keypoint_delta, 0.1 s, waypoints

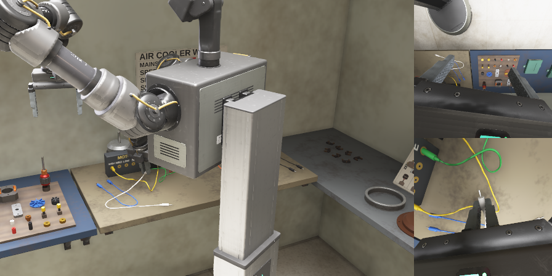R -231 884 1727, 10 97 24, 93 0 -36, 11. L -416 463 1267, 0 100 0, -97 0 -22, 110. Base. Camera 969, 1 39 92, 100 -2 0

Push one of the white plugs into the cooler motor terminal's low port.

R472510525462493510456493543 L500500500502499499501499502 B500500500
